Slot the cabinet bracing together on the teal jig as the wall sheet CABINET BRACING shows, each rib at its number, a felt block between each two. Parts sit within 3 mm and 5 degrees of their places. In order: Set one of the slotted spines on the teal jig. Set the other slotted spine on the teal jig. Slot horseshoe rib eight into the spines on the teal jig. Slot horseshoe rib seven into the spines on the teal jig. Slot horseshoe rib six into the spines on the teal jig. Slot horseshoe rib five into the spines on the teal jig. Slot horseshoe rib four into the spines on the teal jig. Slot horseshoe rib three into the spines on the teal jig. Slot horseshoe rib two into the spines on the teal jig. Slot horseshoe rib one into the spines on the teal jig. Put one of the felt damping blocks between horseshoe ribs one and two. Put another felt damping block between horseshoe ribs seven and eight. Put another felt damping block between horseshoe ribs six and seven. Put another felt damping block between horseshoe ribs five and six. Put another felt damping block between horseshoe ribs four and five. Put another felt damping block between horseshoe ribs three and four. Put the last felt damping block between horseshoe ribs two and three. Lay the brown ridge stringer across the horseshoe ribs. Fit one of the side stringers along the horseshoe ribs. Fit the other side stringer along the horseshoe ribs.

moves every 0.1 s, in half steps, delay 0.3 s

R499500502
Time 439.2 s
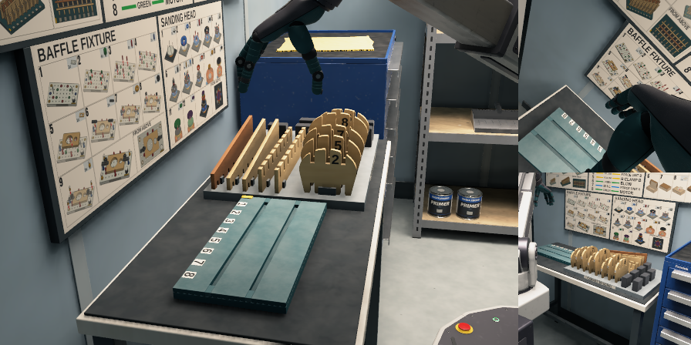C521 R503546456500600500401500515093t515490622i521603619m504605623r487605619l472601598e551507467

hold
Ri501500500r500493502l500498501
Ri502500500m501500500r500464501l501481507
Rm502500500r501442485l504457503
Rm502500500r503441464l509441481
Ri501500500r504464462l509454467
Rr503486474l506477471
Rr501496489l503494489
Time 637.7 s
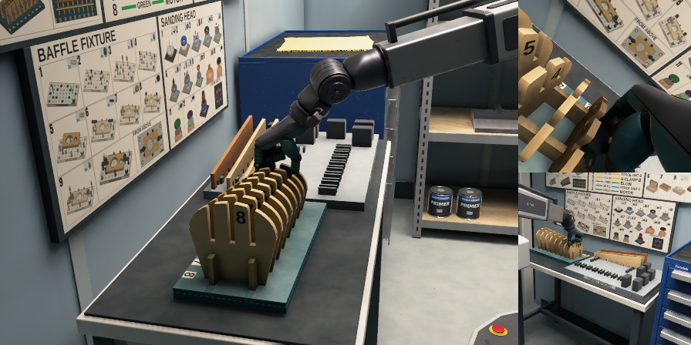C521 R501606512500600500404500527026t515514622i515578623m507533571r492528564l483531557e553550511

Ri499501500r500500499
Rt500499500i500501500r500500499
Rt500497500i500503500
Rt500496500i500503500
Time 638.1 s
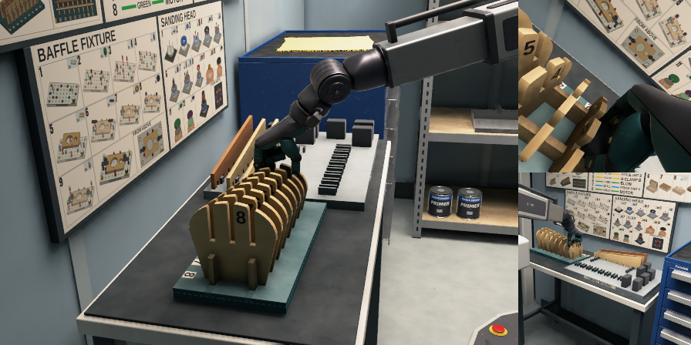C521 R501606512500600500404500527029t515512622i515579623m507533571r492528565l483531557e553550511

hold
Rt501500500
Rt500501500
hold
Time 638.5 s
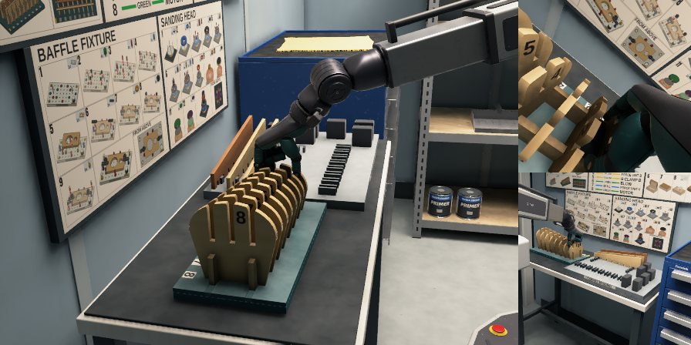C521 R501606512500600500404500527034t515509622i515583623m507533571r492528565l483531557e553550511

Rm500500499
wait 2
R499488502
R499474502
R502456501i500501500m500501506r500500503l500500502
R505444504m500502509r499501506l500501508
R507446525r500500506l500500506
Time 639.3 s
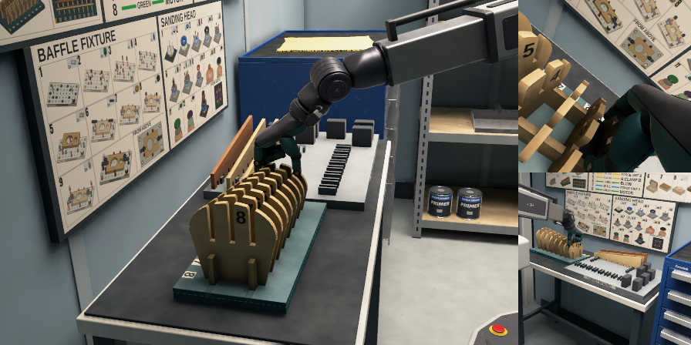C521 R501603512500600500404500527034t515509622i515583623m507533570r492528565l483531557e553548511

R510456548i500501500m500502508r499502508l500501509
R513476573m500501504
R515496593m500501503r499502505l500501505
R518504601m500501503r500501502
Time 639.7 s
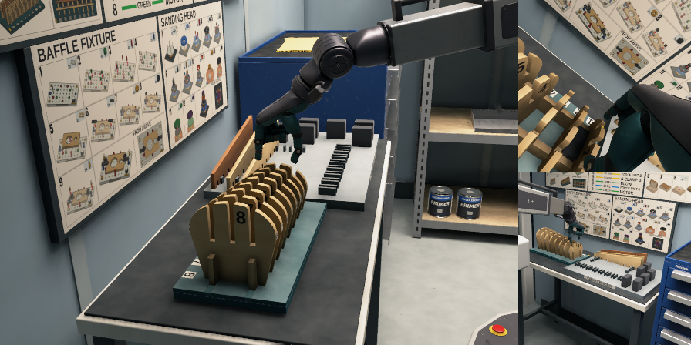C521 R503592517500600500404500527035t515509622i515584623m507535580r492529573l482531564e555538515

R521506600i500501500r500501501l500501502
R522506598m499501503l500501502
R523508601
R520508597m500500502
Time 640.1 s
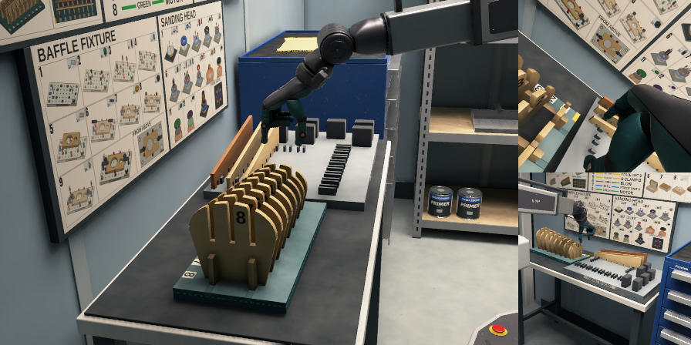C521 R507592538500600499404500527036t515509622i515585623m507536584r491531578l482532569e559538533

R516508596
R517510594m500500501
R518510597
R520506597
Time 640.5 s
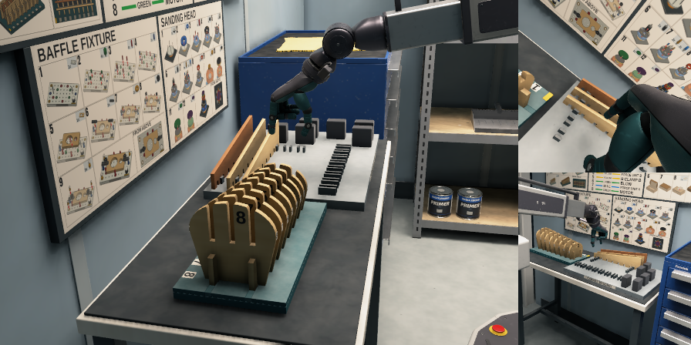C521 R511593559500600499404500527037t515509622i515586623m506536586r491532578l482532570e563539551

R522504603t500499500i500501500
R523504601
R523504601503498499500
R521506600
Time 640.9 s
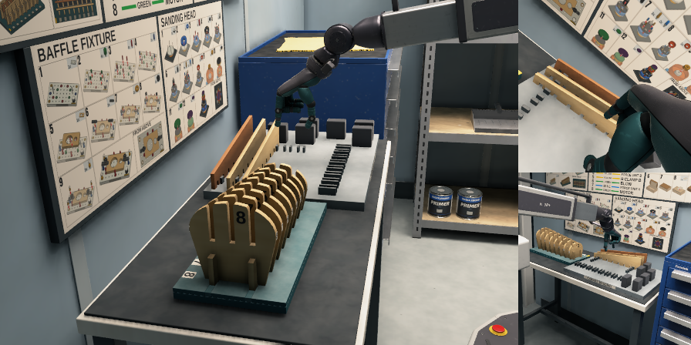C521 R516595581500600499404500527037t515509622i515586623m506536587r491532578l482532570e567541569

R521506600
R522506596
R521508594
R518516590
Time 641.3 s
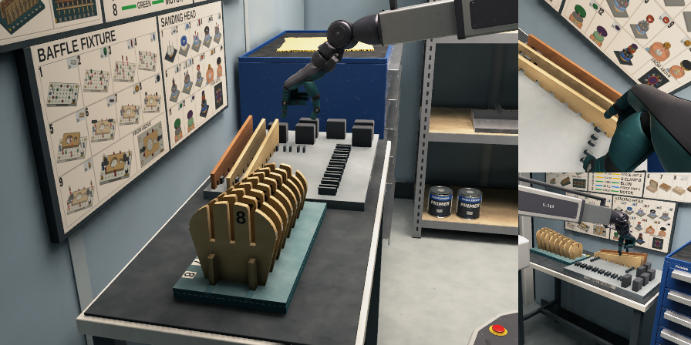C521 R521596603500600500403500526038t515509622i515587623m506536587r491532578l482532570e570542588

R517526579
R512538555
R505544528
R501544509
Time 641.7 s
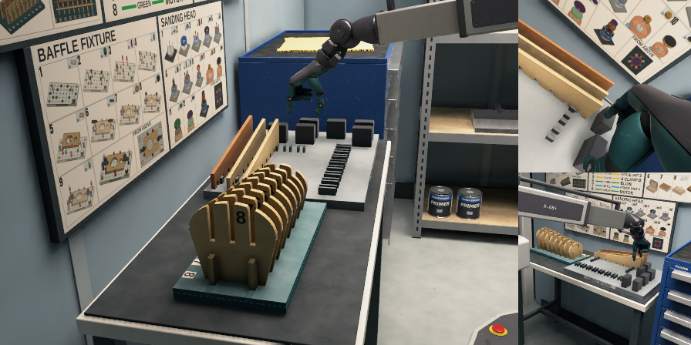C521 R525600623500600500403500526038t515509622i515587623m506536587r491532578l482532570e573545605

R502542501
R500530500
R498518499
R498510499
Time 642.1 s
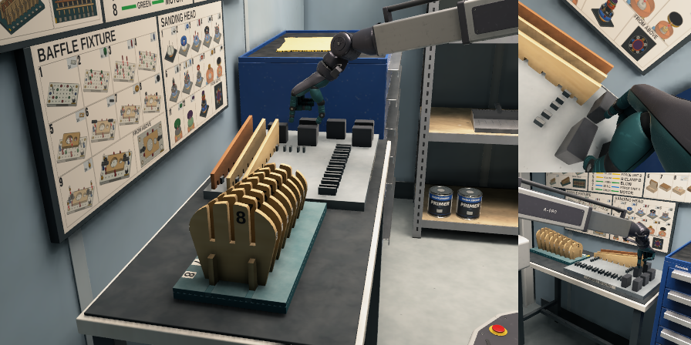C521 R526609627500600500403500526038t515509622i515587623m506536587r491532578l482532570e573553609

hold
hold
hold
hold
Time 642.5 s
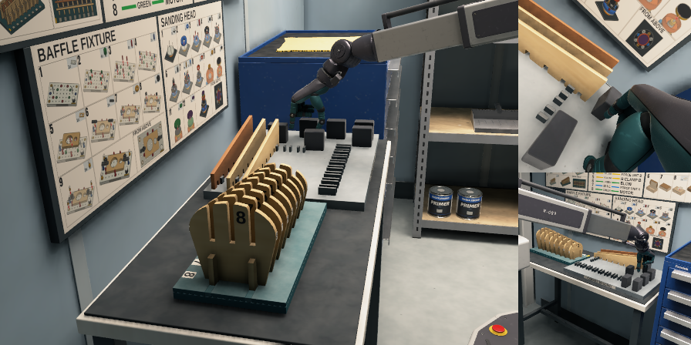C521 R526612627500600500403500526038t515509622i515587623m506536587r491532578l482532570e573555609

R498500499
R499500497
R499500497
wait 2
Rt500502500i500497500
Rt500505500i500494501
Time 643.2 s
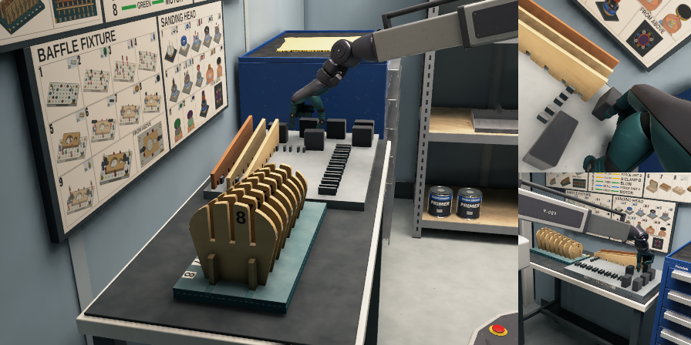C521 R526612626500600500403500526038t515509622i515587623m506536587r491532578l482532570e573555608

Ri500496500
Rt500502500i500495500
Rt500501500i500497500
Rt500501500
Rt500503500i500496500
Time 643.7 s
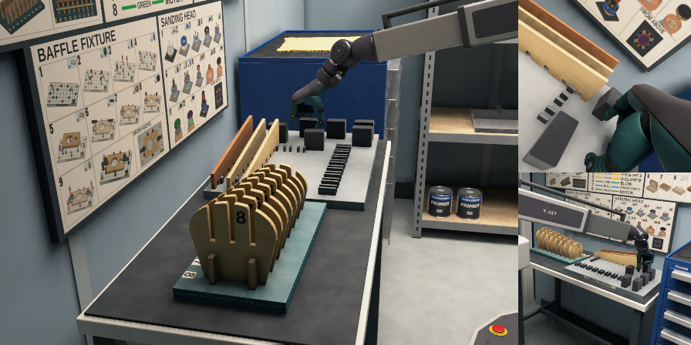C521 R526612626500600500403500526030t515513622i515580623m506536587r491532578l482532570e573555608

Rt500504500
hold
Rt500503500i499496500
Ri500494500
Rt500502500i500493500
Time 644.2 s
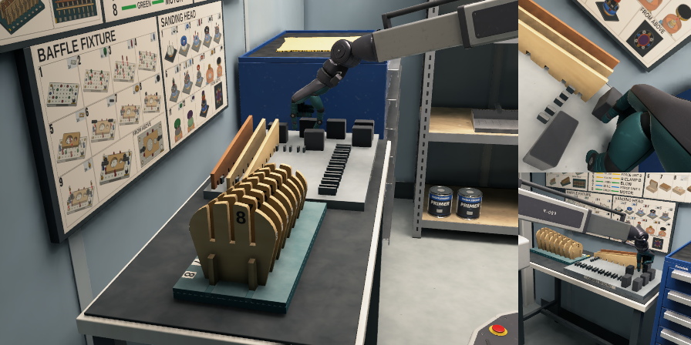C521 R526612626500600500403500526024t515517622i515576623m506536587r491532578l482532570e573555608

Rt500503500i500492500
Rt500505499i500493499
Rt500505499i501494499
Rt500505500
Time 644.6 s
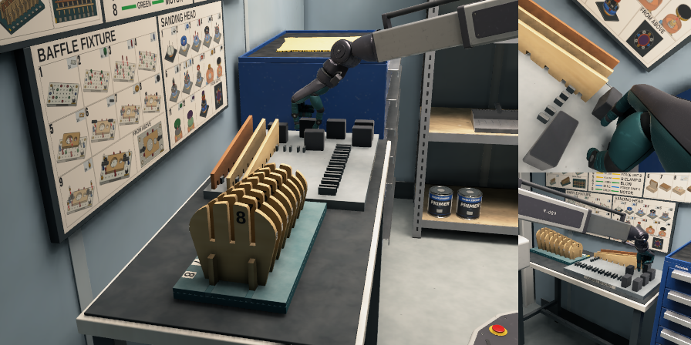C521 R526612626500600500403500526018t515519622i515568623m506536587r491532578l482532570e573555608

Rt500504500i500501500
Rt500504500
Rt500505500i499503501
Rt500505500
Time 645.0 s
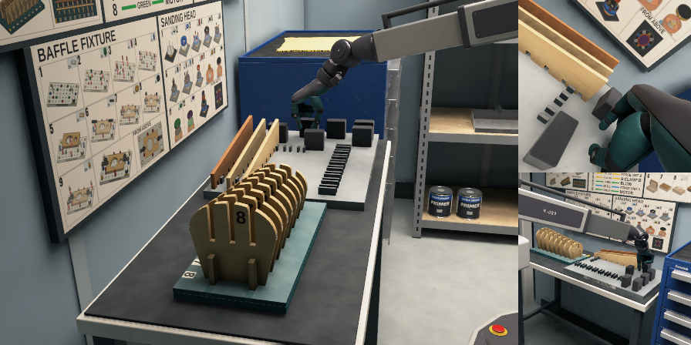C521 R526612626500600500403500526009t515525622i516562622m506536587r491532578l482532570e573555608

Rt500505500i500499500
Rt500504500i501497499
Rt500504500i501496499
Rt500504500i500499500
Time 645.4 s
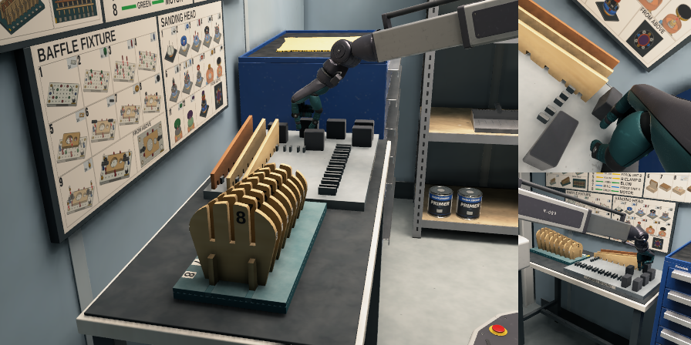C521 R526612626500600500403500526005t515531622i515565623m506536587r491532578l482532570e573555608

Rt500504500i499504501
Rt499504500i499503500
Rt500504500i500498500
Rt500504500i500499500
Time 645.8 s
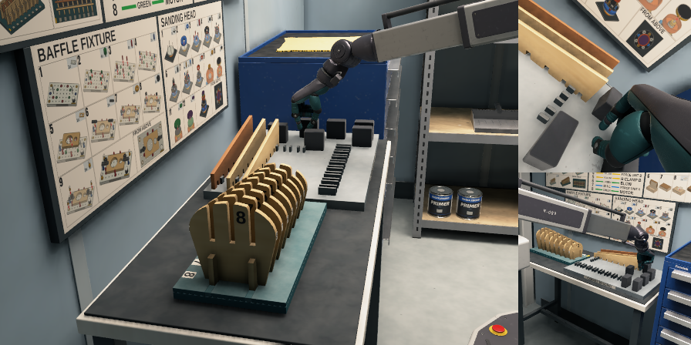C521 R526612626500600500403500526000t515536622i516563622m506536587r491532578l482532570e573555608

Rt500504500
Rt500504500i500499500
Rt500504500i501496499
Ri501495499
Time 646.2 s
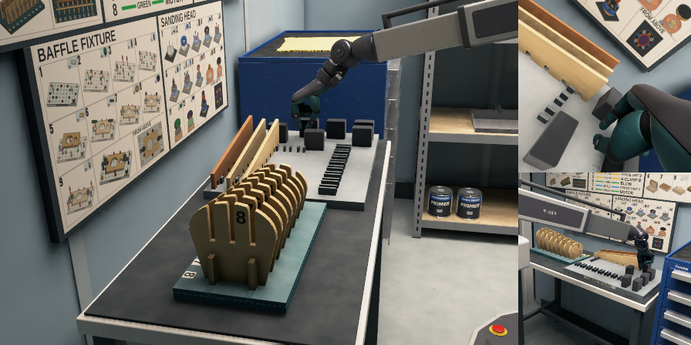C521 R526612626500600500403500526000t515540622i516564622m506537587r491532578l482532570e573555608

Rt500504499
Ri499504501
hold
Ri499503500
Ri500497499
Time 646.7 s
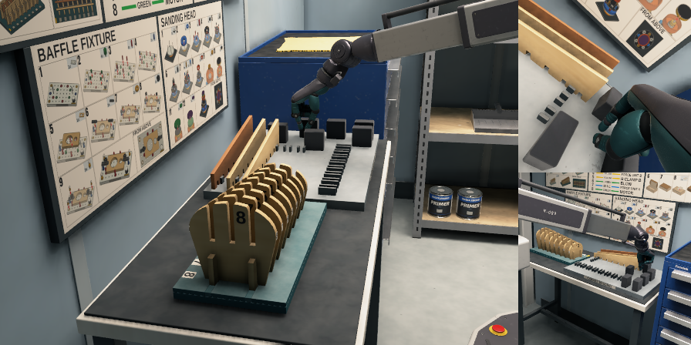C521 R526612626500600500403500526000t516540623i516559621m506537587r491532578l482532570e573555608

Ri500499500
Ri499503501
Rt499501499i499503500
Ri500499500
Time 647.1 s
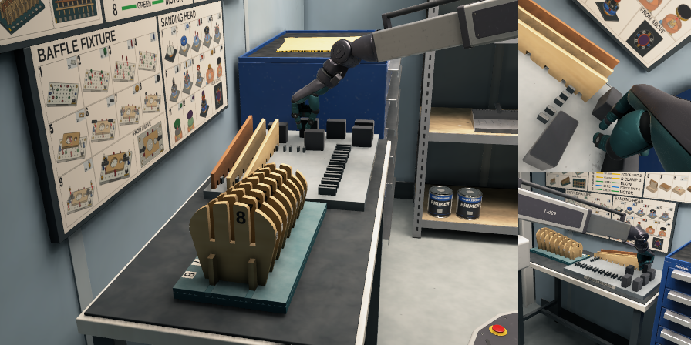C521 R526612626500600500403500526000t516541623i516561622m506537587r491532578l482532570e573555608

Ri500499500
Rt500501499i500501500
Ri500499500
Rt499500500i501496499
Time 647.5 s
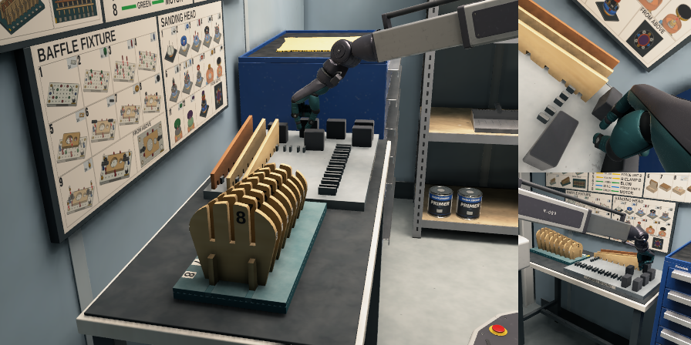C521 R526612626500600500403500526000t515540622i516563622m506537587r491532578l482532570e573555608

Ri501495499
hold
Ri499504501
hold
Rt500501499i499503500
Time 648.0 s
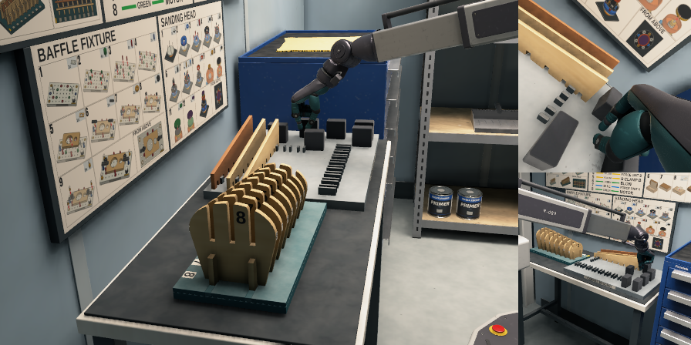C521 R526612626500600500403500526000t515539622i516559622m506537587r491532578l482532570e573555608

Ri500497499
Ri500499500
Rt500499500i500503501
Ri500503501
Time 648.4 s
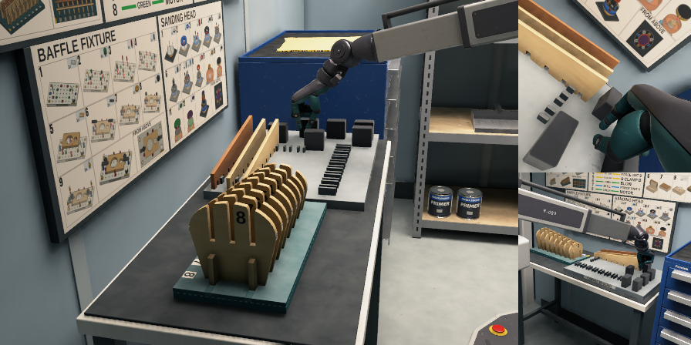C521 R526612626500600500403500526000t515539622i516563622m506537587r491532578l482532570e573555608

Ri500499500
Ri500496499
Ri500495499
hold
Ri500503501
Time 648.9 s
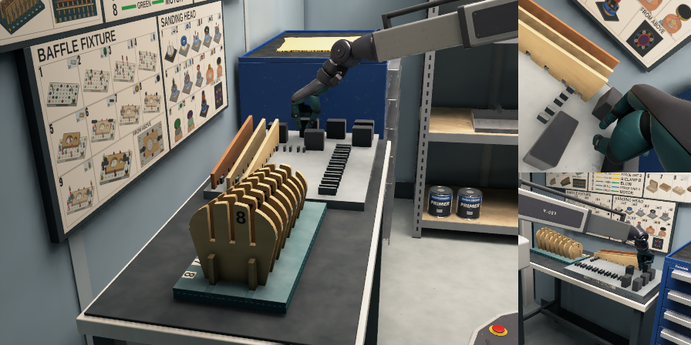C521 R526612626500600500403500526000t515538622i516563622m506536587r491532578l482532570e573555608

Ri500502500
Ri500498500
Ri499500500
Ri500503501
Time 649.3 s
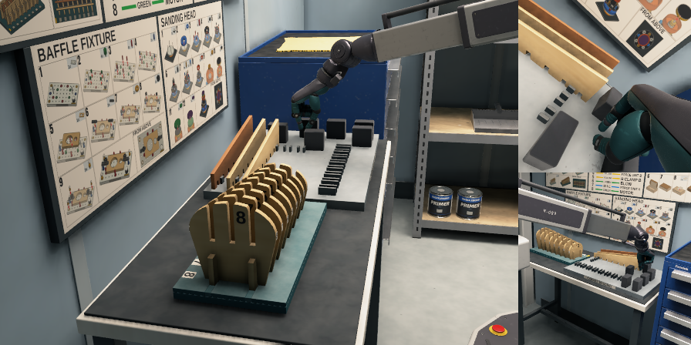C521 R526612626500600500403500526000t515538622i516561622m506536587r491532578l482532570e573555608

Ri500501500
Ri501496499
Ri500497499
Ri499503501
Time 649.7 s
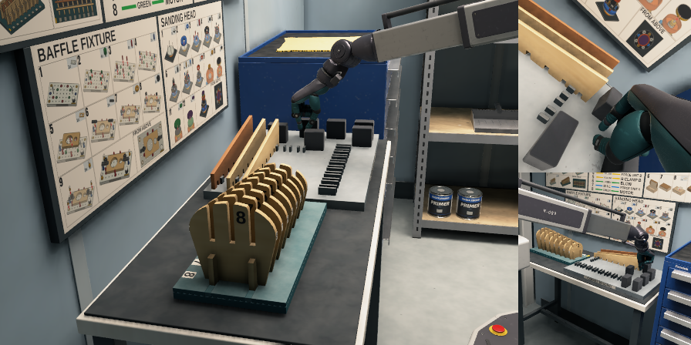C521 R526612626500600500403500526000t515538622i516562622m506536587r491532578l482532570e573555608

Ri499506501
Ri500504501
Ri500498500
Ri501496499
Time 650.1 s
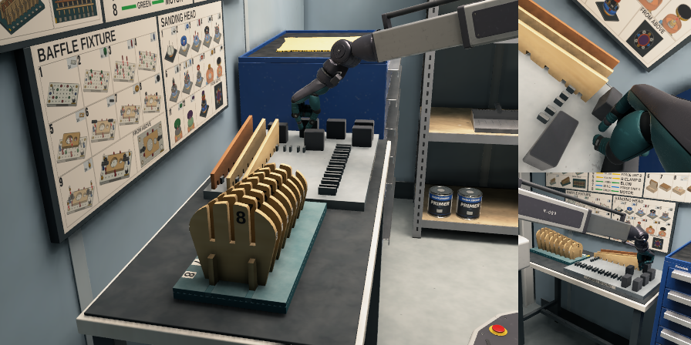C521 R526612626500600500403500526000t515538622i516561622m506536587r491532578l482532570e573555608

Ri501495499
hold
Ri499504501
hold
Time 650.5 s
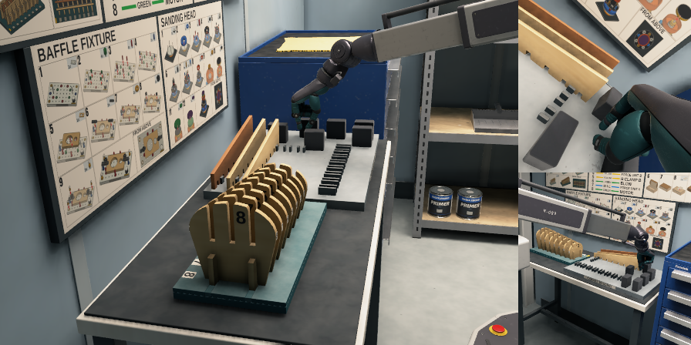C521 R526612626500600500403500526000t515538622i516560622m506536587r491532578l482532570e573555608

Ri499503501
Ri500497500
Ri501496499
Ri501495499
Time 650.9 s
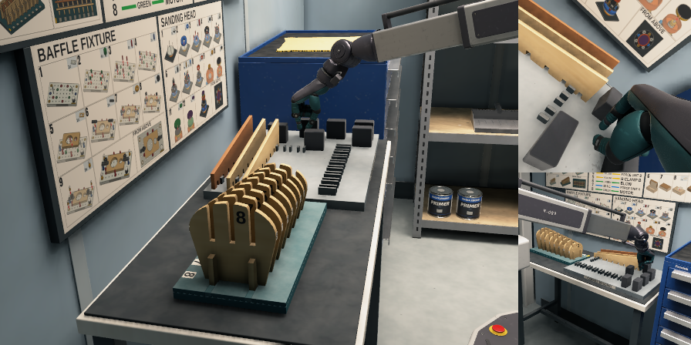C521 R526612626500600500403500526000t515538622i516563622m506536587r491532578l482532570e573555608

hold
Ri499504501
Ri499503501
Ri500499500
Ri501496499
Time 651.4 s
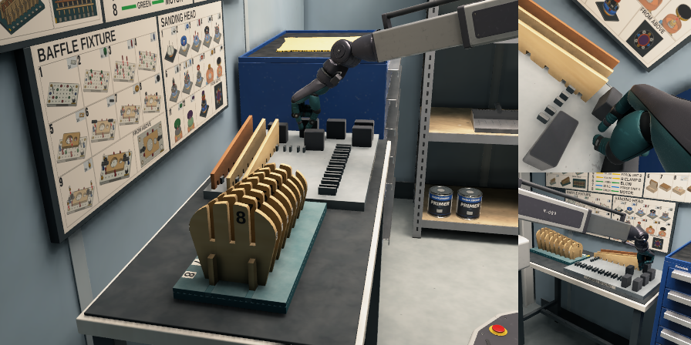C521 R526612626500600500403500526000t515538622i517558621m506536587r491532578l482532570e573555608

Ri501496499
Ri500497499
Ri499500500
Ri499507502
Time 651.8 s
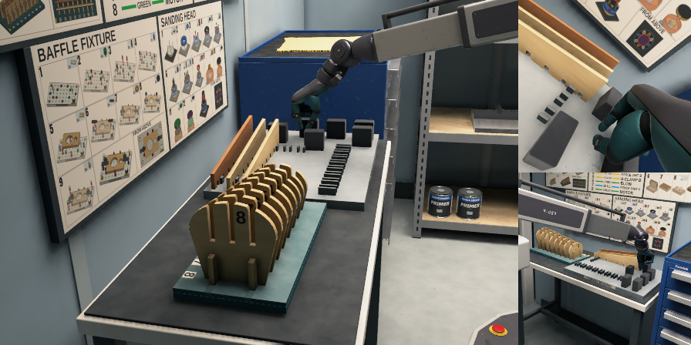C521 R526612626500600500403500526000t515538622i517557621m506536587r491532578l482532570e573555608

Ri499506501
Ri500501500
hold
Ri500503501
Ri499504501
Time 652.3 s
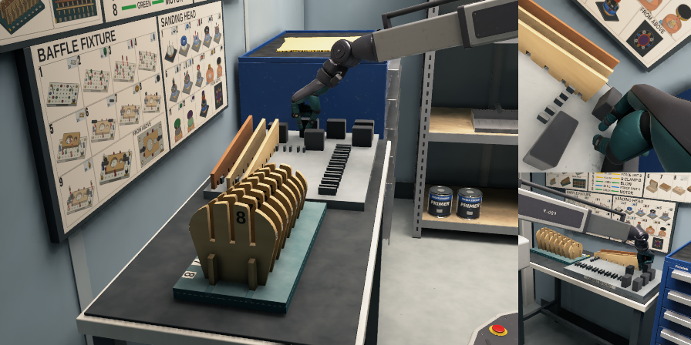C521 R526612626500600500403500526000t515538622i516561622m506536587r491532578l482532570e573555608

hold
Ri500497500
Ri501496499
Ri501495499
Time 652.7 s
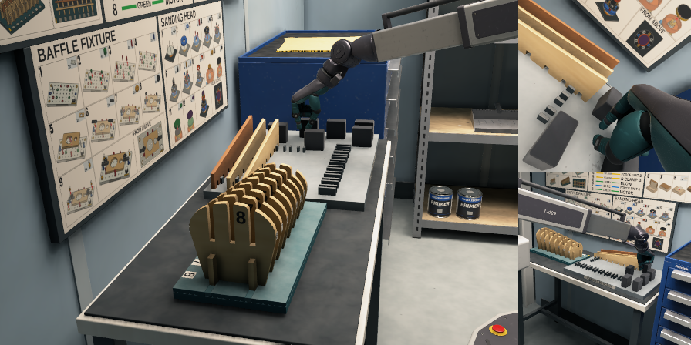C521 R526612626500600500403500526000t515538622i515564622m506536587r491532578l482532570e573555608

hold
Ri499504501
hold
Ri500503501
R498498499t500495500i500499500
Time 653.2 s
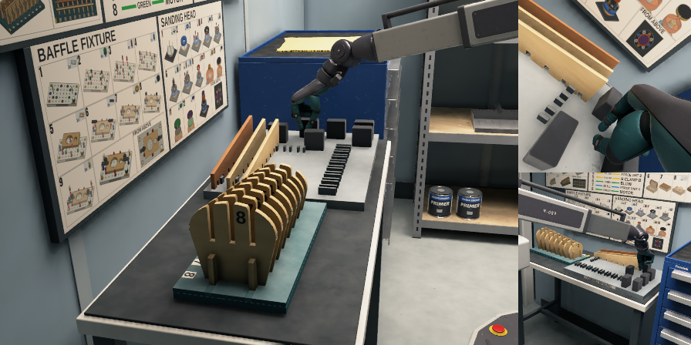C521 R526612626500600500403500526000t515538622i516559621m506536587r491532578l482532570e573555608

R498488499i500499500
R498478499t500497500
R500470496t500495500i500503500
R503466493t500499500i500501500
